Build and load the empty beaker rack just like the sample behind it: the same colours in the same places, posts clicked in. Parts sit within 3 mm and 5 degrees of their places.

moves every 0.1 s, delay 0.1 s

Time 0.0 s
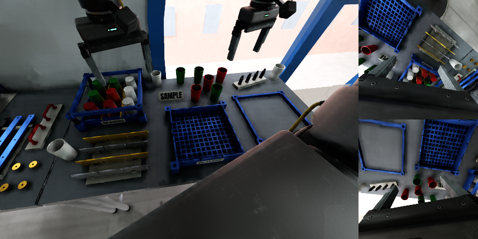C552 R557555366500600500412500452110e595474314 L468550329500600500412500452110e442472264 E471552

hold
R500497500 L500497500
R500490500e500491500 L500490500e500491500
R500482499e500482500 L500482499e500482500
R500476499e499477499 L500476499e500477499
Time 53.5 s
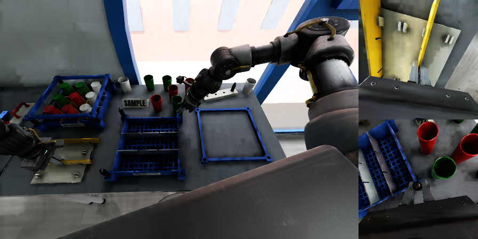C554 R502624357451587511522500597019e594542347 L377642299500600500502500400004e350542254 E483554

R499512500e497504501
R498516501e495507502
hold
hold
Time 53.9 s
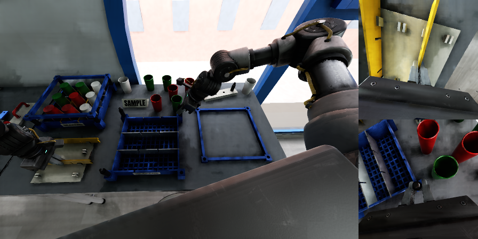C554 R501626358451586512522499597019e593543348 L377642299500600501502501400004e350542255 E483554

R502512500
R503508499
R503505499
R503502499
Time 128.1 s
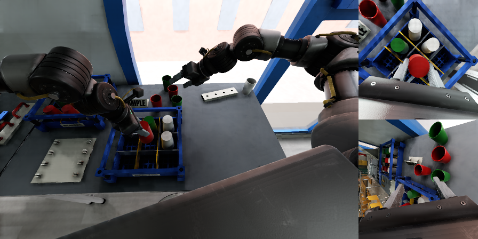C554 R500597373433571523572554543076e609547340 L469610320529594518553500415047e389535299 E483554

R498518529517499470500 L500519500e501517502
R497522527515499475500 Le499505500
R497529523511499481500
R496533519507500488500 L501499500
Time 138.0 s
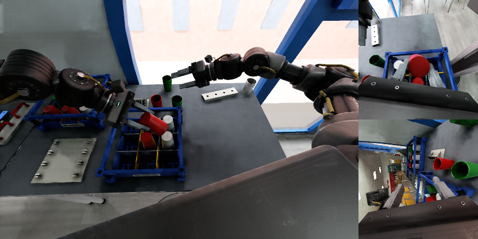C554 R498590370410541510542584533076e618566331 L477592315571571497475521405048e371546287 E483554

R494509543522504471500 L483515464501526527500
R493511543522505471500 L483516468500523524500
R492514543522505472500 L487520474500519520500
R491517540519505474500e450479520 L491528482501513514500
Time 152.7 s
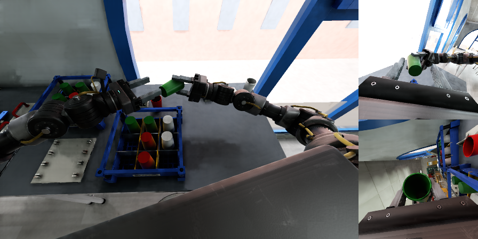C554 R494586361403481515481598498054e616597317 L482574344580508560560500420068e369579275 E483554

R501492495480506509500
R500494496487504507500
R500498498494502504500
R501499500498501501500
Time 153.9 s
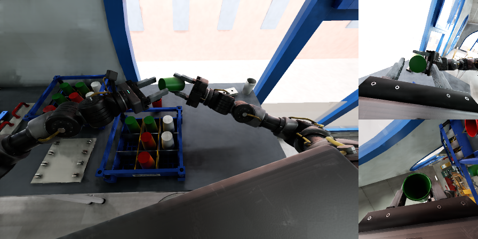C554 R495583359408475529468591475054e616605310 L488577348579507561561500421068e374583279 E483554

L511505507500499500460
L506503503500499500460
L503501502500500500460
L501500501500500500460
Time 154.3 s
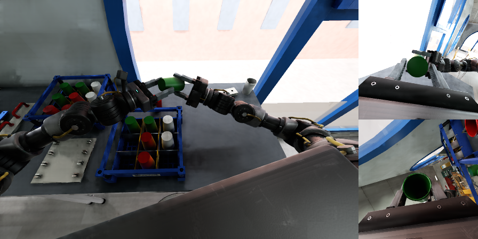C554 R495583359408475529468591476054e616605310 L492579351578507562562500421053e380586283 E483554

L501500499500500500460
R499500500 L501500499500500500490
L501500499500501500490
L501500499500501500490
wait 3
R499500500500500500522
hold
hold
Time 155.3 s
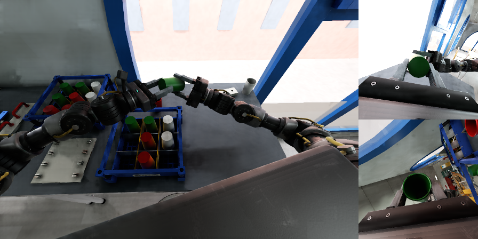C554 R495583359408475529467591476054e616605310 L492579351578507562562500421048e380586283 E483554

hold
hold
hold
hold
hold
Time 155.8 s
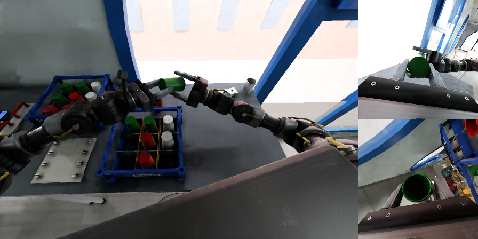C554 R495583359408475529467591476076e615605310 L492579351579507561561500421048e380586283 E483554

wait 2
R504500495
R512500486
R519500477e523490486 L495498496
R523500471501500500500 L487496489499501502500e485487493
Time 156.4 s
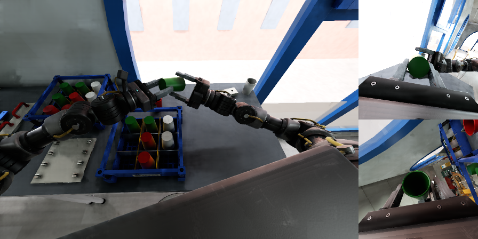C554 R497583356408475529468591475076e618604308 L492579351579507561561500421048e380586283 E483554

R520502472505498498500 L477499481496503508500e473470490
R512505480509496495500 L469507475492506516500e468451490
R503509492515493492500 L464516473488508524500
R495512503521491489500 L462522473485509529500
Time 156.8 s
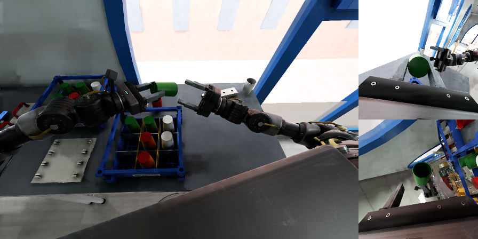C554 R505584346406477525472594481076e628598303 L483580344580520557558503418048e370575279 E483554

R490515511525489486500 L461525472483509531500
R486517514528488484500 L458526470483510532500
R485517516529487484500 L456525469483510532500
R484517518530487483500 L457523470483509532500
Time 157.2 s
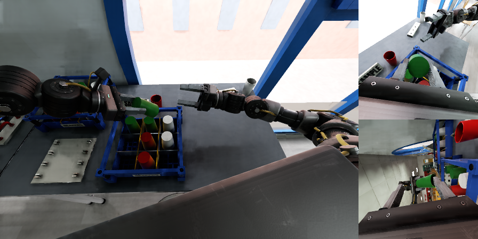C554 R501591349401490504491599513076e625593312 L466590332568563538544506410048e364549278 E483554

R485517519530487483500 L461522473484508529500
R487519519529487483500 L468524478487507524500
R487520519529487483500 L477530485491505517500e514492513
R485519520530488483500 L488537494496503509500e508509510
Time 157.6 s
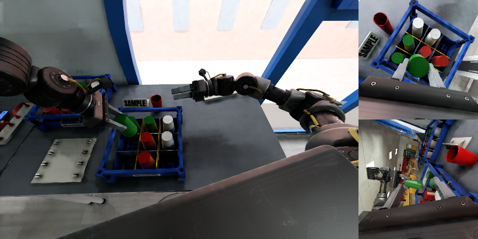C554 R495599357402517486507584554076e614584327 L450600320540591515532501405048e368535282 E483554

R484518521530488483500 L495537498
R484518521530487483500 L499530500
R486519522530487483500 L500519500
R487519523530488483500 L501508499500500500500
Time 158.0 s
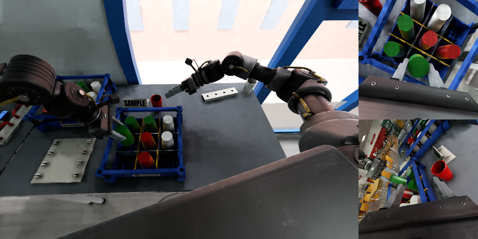C554 R489606365413546483510550586076e601572340 L447614319533594510529500404048e371541285 E483554

R488518522528489484500
R489516518524490486500 L500499500
R489517514519492490500
R490518507511496494500
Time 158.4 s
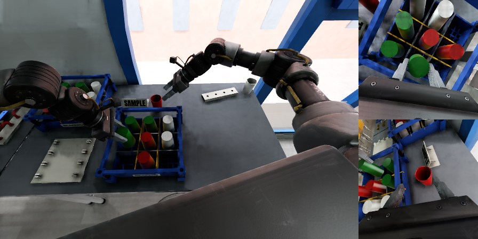C554 R483614375429570493500510599076e586561348 L447616319533594510529500404048e371542286 E483554

R494515502505499497500
hold
R500501500
hold
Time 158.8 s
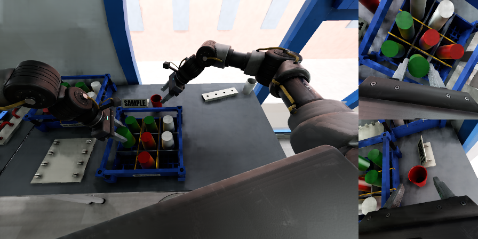C554 R480620377433575498496500600076e581562349 L447616319533594510529500404048e371542285 E483554

hold
R492508500 L501510500
R485516500 L502520500501500500500
R480521500 L501524501
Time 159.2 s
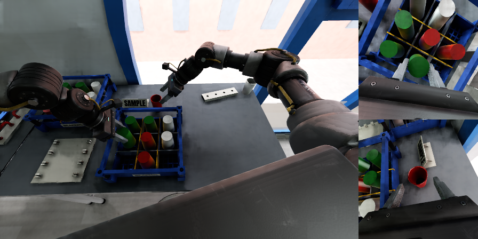C554 R478622377433574498496500600076e580562349 L448619319533594510529500404048e371543286 E483554

R479521500 L500521501
R481519499 L501516500
R486514500500500500460 L501510499
R492509499500500500460 L501505499
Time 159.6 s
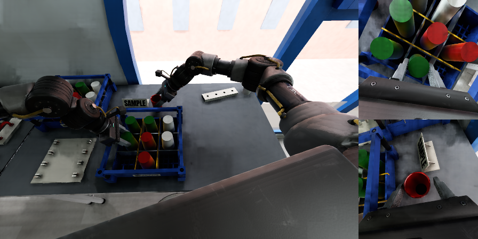C554 R470631377433574498496500600076e571567349 L448627319533594511529501404048e372550286 E483554

R497505499500500500460
R499502500
R500501500500500500460
R500500500500500500490
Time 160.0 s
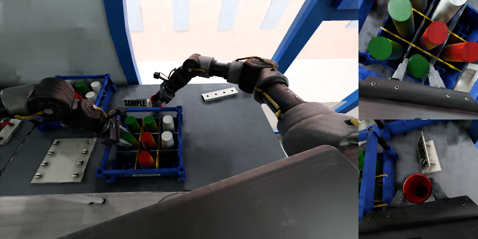C554 R468633377433574497496500600055e568569349 L448628319533594511529501404048e371551286 E483554

R500500500500500500490
R500500500500500500490
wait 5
R501500500
hold
hold
hold
R500488501 L500501500500499501515
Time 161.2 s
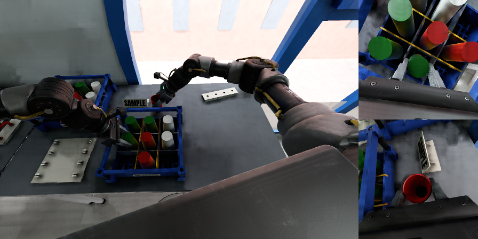C554 R468633377433574498496500600055e569569349 L448628319533594511529501404048e371551286 E483554

R500474501 L500501500500499501512
R501459500499501501500
R502451498496501502500 L500499500500500500500
R505453495489503505500 L500487499
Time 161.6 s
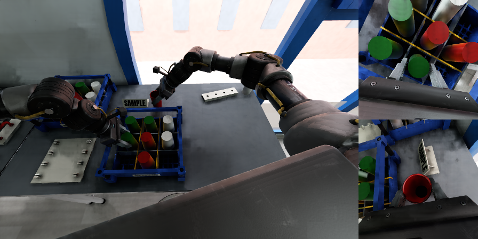C554 R469623377433574498497500600055e570564350 L448628319532594511530501405062e372551286 E483554

R508460491482505508500 L502474500501500499508
R511469488476508512500 L508463505503498494500
R513477487471509514500 L516457510506496487500e486486486
R513483487469510515500 L524455517511494478500
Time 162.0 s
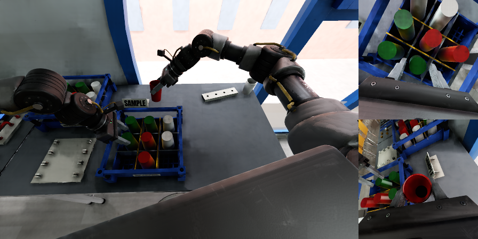C554 R472605374424564487504524597055e578561350 L449618320535593513531502405061e370546285 E483554

R513484486468510515500 L531453522515492471500
R513485486469510515500 L532453523516491468500
R515485487469510516500 L532451524517491466500
R516485488468510516500 L532450524517491466500
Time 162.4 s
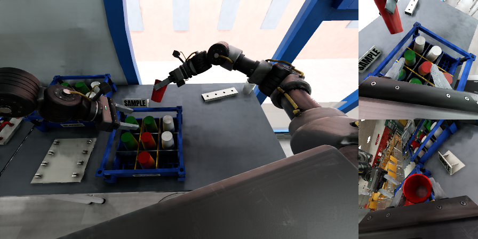C554 R478598368410537476507566575055e590574344 L462599328564569534542506410068e363551276 E483554

R517485489468511516500 L532450523517491467500e502545491
R517484490468511516500 L530456523515491470500
R517484491468510516500 L527465522512492475500
R516484491469510516500e518538462 L522482519508495483500
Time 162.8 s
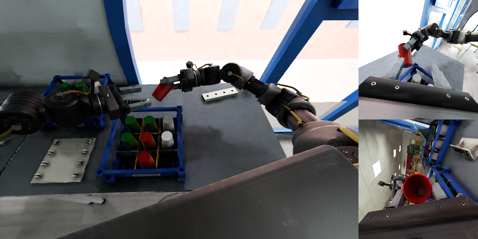C554 R484591363402505481498593536055e601591332 L475578338580524555556503417068e363568272 E483554

R516485491469511516500e516537459 L518496515505497491500
R515487492471510514500 L510501508
R514489493474509513500 L504501502
R511492495480507510500
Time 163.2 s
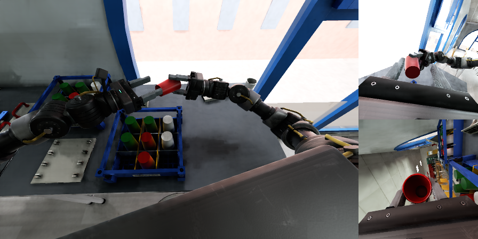C554 R491585359402479499479598494055e607606316 L482574344580507560560500420068e370579276 E483554

R507495497487505507500
R503497500493502504500
hold
R500500500
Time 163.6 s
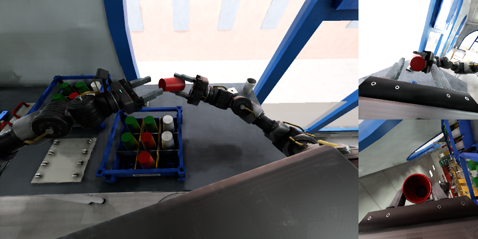C554 R495583358405470512468591476055e609613307 L482574344580507560560500420068e370579276 E483554

hold
hold
hold
L506503504500500499500
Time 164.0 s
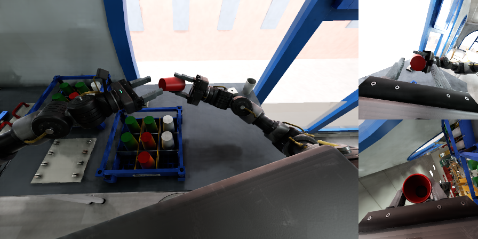C554 R495583358406470512467591475055e609613307 L482574344580507560560500420068e370579276 E483554

L513506509
L519508512
L520509513
L518509512
